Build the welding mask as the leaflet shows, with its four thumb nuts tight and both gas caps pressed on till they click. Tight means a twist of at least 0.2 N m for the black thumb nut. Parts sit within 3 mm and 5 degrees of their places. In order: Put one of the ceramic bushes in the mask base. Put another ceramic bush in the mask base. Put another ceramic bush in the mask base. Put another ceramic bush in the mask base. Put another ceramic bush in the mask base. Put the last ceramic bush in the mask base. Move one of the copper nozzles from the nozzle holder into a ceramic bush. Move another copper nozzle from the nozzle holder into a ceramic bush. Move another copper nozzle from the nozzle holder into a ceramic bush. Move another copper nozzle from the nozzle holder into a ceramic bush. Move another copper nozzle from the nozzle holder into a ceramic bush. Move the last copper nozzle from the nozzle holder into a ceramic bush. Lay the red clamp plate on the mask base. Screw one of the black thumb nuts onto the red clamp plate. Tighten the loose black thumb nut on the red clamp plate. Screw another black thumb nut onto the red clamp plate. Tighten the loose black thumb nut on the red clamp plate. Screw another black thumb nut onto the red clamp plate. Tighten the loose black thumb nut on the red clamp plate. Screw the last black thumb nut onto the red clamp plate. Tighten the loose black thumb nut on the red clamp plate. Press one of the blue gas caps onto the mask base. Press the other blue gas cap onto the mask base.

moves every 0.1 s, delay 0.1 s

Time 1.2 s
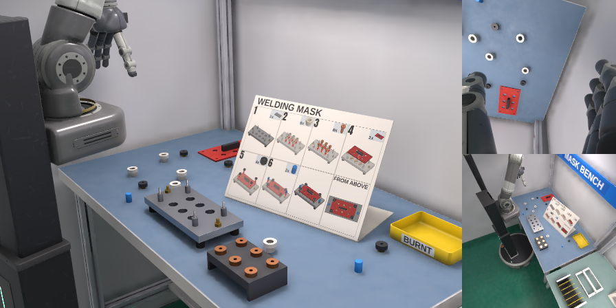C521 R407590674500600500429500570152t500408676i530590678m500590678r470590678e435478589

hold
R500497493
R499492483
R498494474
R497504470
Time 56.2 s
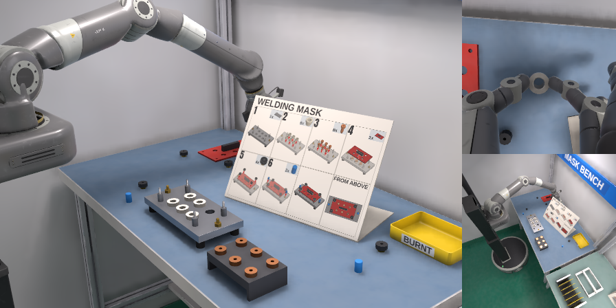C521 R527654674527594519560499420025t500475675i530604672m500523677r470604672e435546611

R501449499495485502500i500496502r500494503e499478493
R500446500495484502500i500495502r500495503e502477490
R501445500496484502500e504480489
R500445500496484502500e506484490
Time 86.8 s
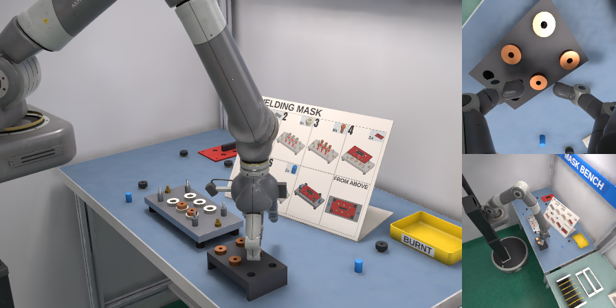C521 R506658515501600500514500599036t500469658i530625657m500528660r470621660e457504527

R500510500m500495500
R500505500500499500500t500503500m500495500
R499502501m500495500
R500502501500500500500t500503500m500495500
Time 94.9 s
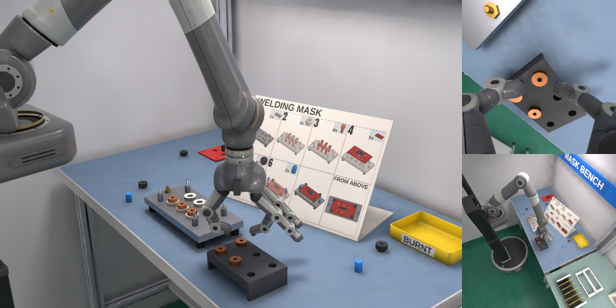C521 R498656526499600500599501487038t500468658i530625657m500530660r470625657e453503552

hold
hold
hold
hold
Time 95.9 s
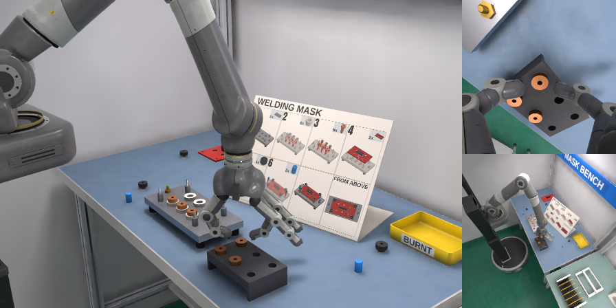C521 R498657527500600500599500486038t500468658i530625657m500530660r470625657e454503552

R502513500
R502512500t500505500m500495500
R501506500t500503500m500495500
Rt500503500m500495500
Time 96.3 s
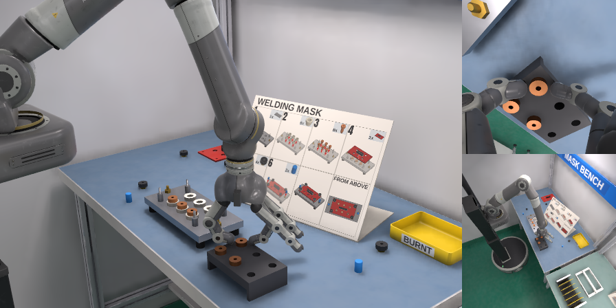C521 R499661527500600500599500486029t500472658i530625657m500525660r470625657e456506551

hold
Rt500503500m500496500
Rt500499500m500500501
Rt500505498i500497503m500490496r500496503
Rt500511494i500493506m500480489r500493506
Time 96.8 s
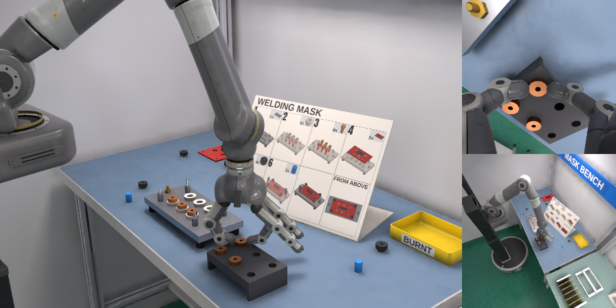C521 R498661527500600500599500486023t500474658i530625657m500521660r470625657e457506551

Rt500516491m500474483r500493506
Rt500516492i500492506m500476485r500492506
R500498500t500517492i500492506m500474485r500492506
R500488500i500492506r500492506
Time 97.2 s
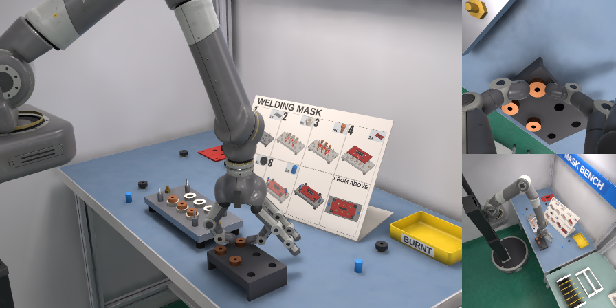C521 R499662527500600500599500486019t500476656i530618663m500518658r470617663e457507551

R500476500i500492505r500492505
R499468500500501500500i500492505r500492505
R498466502500502500500i500492505r500492505
R494469514500506500500i500492505r500492505
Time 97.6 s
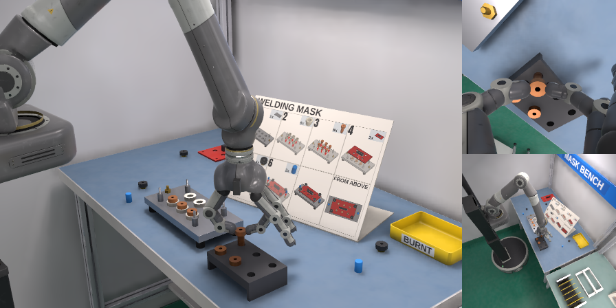C521 R498653526500600500599500486019t500476657i530608670m500518659r470607670e451500552

R489473529500511501500i500493504m500473483r500492504
R483483541500513501500
R480494548500514501500
R479500550500515501500i500498501r500496501
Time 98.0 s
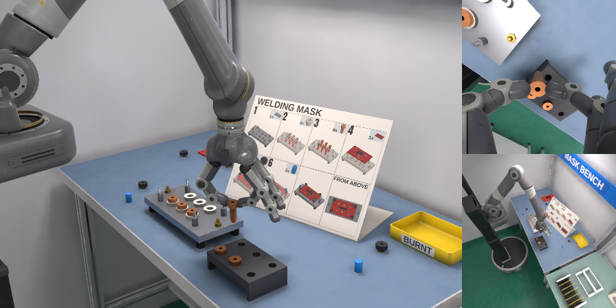C521 R493641538500600500596500472019t500476657i530600675m500518659r470598675e440492560

R479500551500514501500
R479500550500514501500e476499534
R478501550500514501500e475501533
R479502550500514500500e475502530
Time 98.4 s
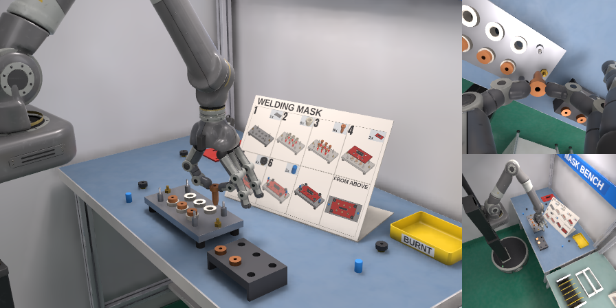C521 R483641559500600500587501451019t500476657i530598675m500518659r470594676e429491574

R480504546500513500500e478504527
R485512533501510501500e491509522
R492519519501507501500e503513515
R498514507501504500500e506508506
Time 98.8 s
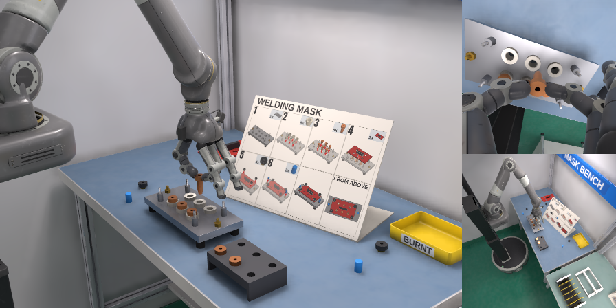C521 R473644578499600500576501435019t500476657i530598675m500518659r470594676e420493586

R500504501e503502500
Re501499498
hold
hold
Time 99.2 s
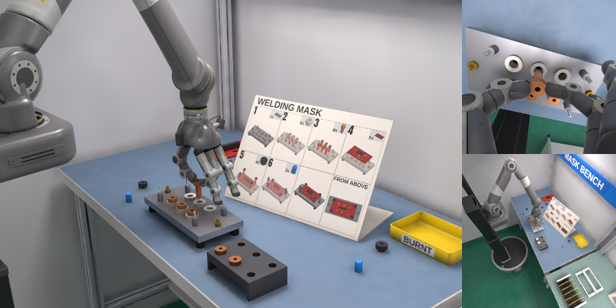C521 R473648580499600501573501432019t500476657i530598675m500518659r470594676e421495588

R501503500499500500500
R500506500
R500508501
R501508500
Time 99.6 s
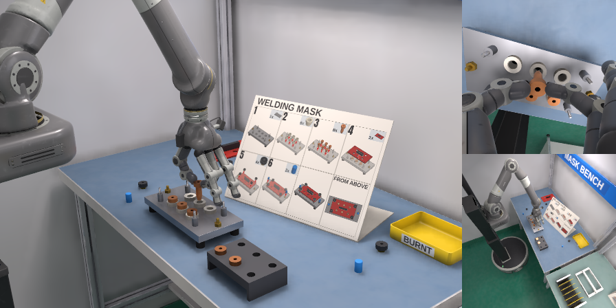C521 R473649580499600500573501432019t500476657i530598675m500518659r470594676e421496589

R501510499
R500514500
R500516501
R500515500
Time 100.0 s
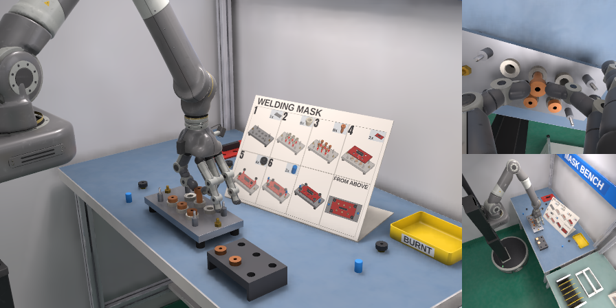C521 R473654580499600500574501432019t500476657i530598675m500518659r470594676e425500590

R499509500
R500502499
hold
hold
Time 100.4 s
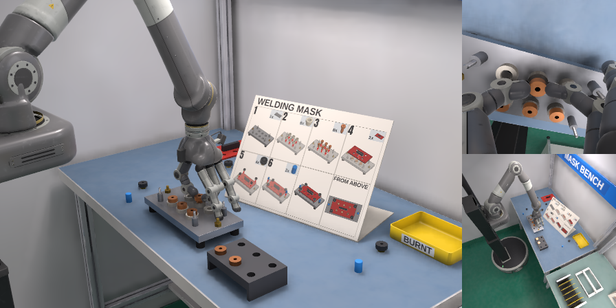C521 R473658580499600500574501432019t500476657i530598675m500518659r470594676e428502591

Rt500512495i500499500m500479488
R500499500t500504498m500492496
R500498500t500499500i500501500m500501500
R500498500t500498499i500501500m500502500
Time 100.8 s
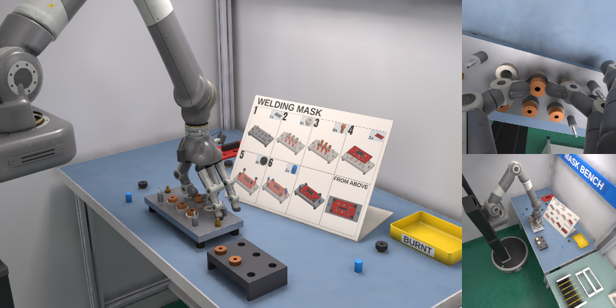C521 R473658580499600500573501432020t500476657i530597676m500519660r470594676e428502591

R500497500t500497499m500503500
R500495500t500496500i500501499m500504500r500502499
R500493500t500493501i500513492m500509500r500516492
R500492500t500495501i500520487m500508500r500519490
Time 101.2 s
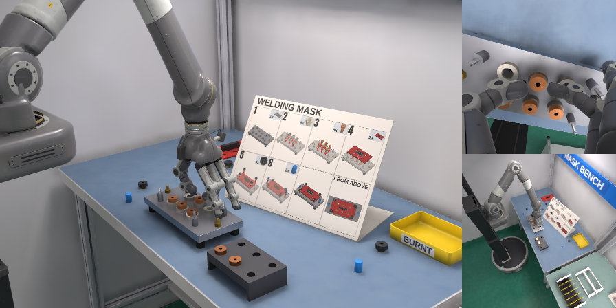C521 R473656580499600500573501432027t500472657i530598675m500523660r470595675e427501590

R500494500i500520487r500522487
Ri500514489r500516489
Ri500508493r500511491
Ri500504496r500506495
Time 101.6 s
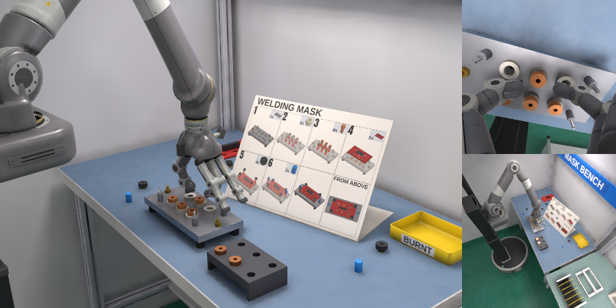C521 R473654580499600500573501432038t500468657i530620661m500529660r470619661e425500590

R500499499500501500500i500503497r500504497
R501490493500505500500i500506495
R503481485500510500500i500503497
R505484469500516500500
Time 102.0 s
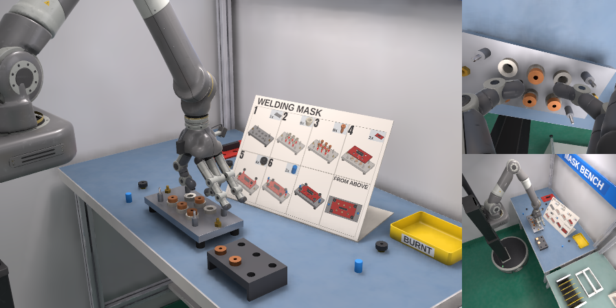C521 R474652578499600500570500428038t500468657i530620661m500529660r470625657e425499590

R507493454499521500500i500503497
R510498448500523500500
R509500448500522500500
R508500447500522500500
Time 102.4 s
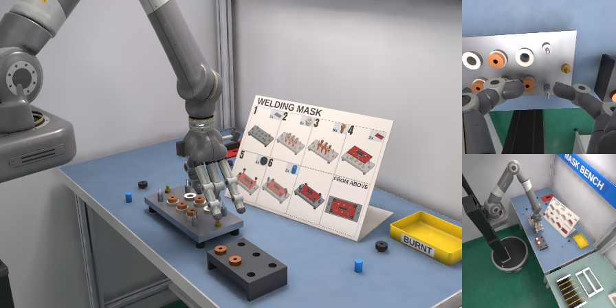C521 R478648559500600500544500410038t500468657i530624658m500529660r470625657e428496583

R508500447499522500500
R509500448499522500500
R509501448500522500500
R508506450500522500500
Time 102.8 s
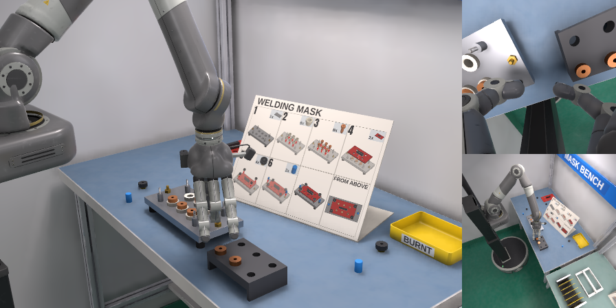C521 R483648536499600500511500401038t500468657i530624657m500530660r470625657e439499576

R508512453499522499500
R505519469499518499500
R503522485500512500500
R501514495500506500500
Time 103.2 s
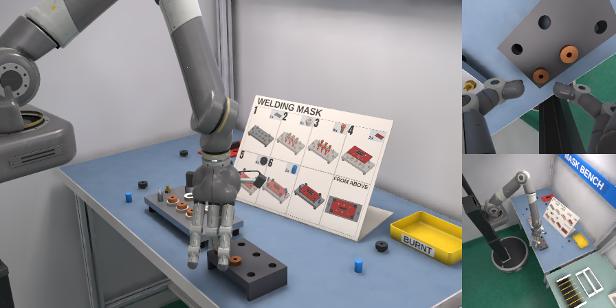C521 R486655519499600500481500402038t500468657i530624657m500530660r470625657e450507568

R500504499
hold
hold
R501507501t500504500m500496500
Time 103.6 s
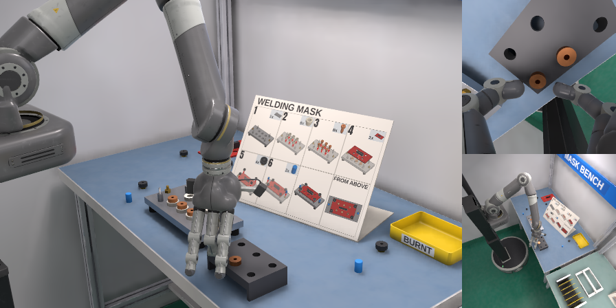C521 R486657518500600500478500402038t500468657i530624657m500530660r470625657e453510567

R501514501499500500500t500505500m500495500
R501512500
R500505500t500504500m500495500
R500501500500500499500m500496501
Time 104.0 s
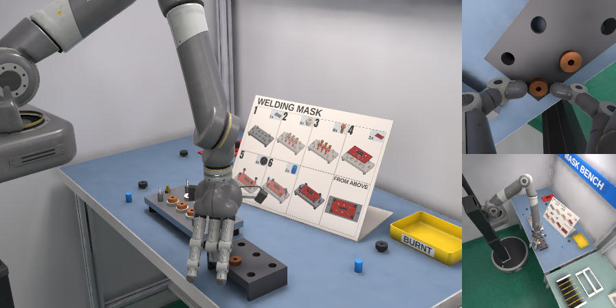C521 R487662518499600500478499402029t500472657i530624657m500525660r470625657e455513568

Rm500496501
Rt500503501m500496501
Rt500503500m500495500
Rt500499500m500499500
Rt500505497i500497503m500490495r500498502
